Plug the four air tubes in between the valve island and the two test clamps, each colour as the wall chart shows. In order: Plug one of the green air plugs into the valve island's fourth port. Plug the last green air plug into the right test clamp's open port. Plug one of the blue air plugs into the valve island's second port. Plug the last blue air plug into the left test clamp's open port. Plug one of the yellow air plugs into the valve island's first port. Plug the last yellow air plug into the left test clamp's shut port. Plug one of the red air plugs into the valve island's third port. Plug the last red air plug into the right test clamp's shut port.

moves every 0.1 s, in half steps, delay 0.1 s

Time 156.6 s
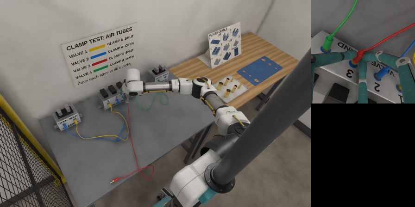C551 R470761464480595525422500437005t500480698i504501699m496501700e574687428

hold
Rt500495500m493504501
Rt500498500i499500500
Rm491503502
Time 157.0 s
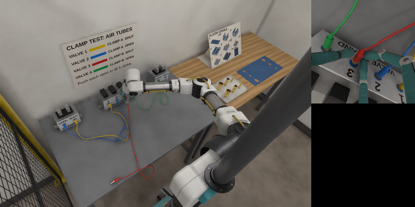C551 R470761464480594526422500437014t500474698i508504699m497503699e574687428

Rt500501500m489503503
Rt500501500m488502503
Rm488502503
Rm488502503
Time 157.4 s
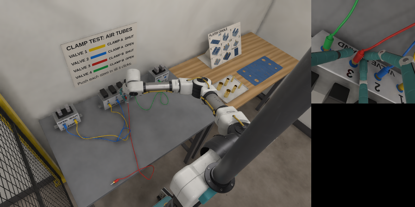C551 R470761464479594526423500437015t500473698i508504699m495503699e575687428

Rm488502503
hold
hold
hold
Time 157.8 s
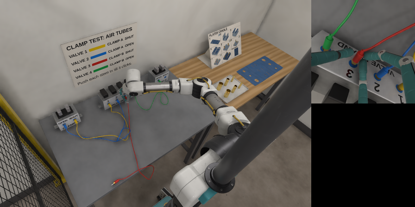C551 R470761464479594526423500437015t500473698i508504699m494503699e575687428

R500494496497488498500t500500501i497499500m503499500
R504494491495476497500t500502501i496498500m504498500
R509494487493466493500i496498500
R513496484493464493500t500504501i496498500
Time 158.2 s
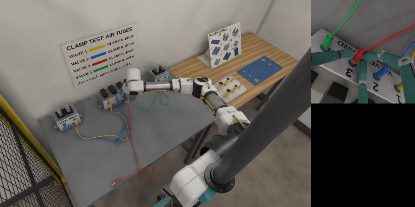C551 R470760464479595523427500432013t500474699i506503700m495502700e575686429

R513494484494466491500t500504500e506482506
R511496486494470494500t500505500
R509498489496478495500t500501500i494497499m506498499
R509500494t500504499i494496497m508497497
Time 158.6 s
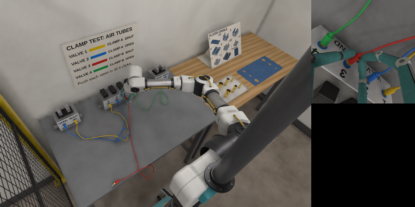C551 R472760461479596515442500419009t500478700i504502700m495501701e577684430

R507502497t500510497i487492494m516493493
Rt500516495i482490490m522491489
R499500502t500512496i484491492m520492491
R494498506t500507498i487493494m517495493
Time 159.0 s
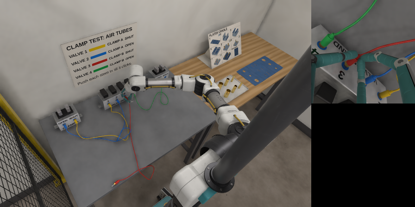C551 R474761461479597513446500416003t500483698i502500699m495498700e578683430

R493498507t500504499i490495495m514497495
R492496509t500505499i488493494m515495494
R489496510t500506499i486492494m516494494
R488494511i484491493m518493493
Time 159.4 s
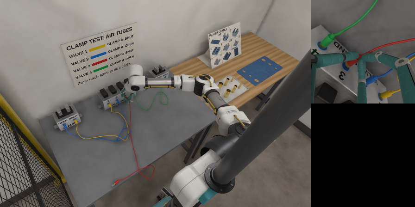C551 R473761461479597513446500416003t500484698i503502700m495500700e577683430

R485492512t500507498i483490492m519492492
R485492512t500509498i481489491m520491491
R486492510t500509497i480488490m521490490
R488492507
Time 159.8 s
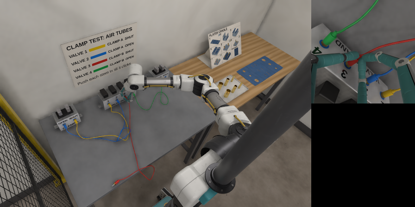C551 R473760463480597513446500416002t500485698i503502700m496500700e575683429

hold
R487490509
hold
R490490508
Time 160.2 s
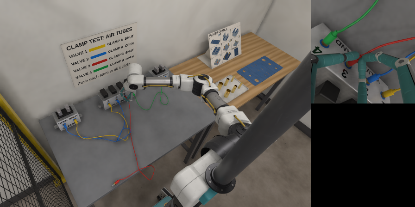C551 R472760463480597512446500416002t500485698i503502700m496500700e574683429

R496492500
R502494494
R503494492
hold
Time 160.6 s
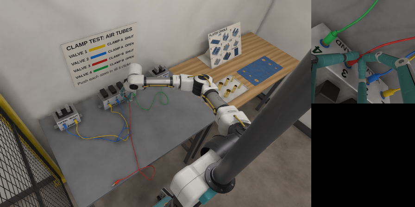C551 R472760462480597513446500416002t500485698i503502700m496499700e575683429

hold
hold
Rt500495499i503502499m498505499
Rt500496499
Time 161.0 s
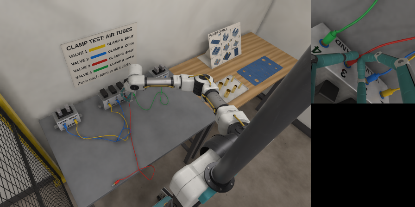C551 R473760462479597513446500416003t500484698i502501700m495499700e576683430

Rt500496499i504502500m498505500
Rt500493500i504501500
Rt500493501m500501500
Rt500495502
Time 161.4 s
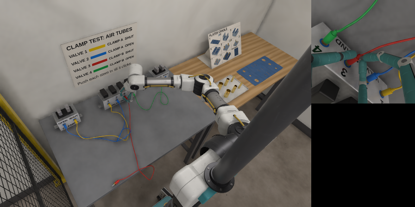C551 R472760462479597513446500416011t500478696i505504699m493504700e576683430

Rt500498502i502500501
Rt500498502
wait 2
R502490494
R504482491
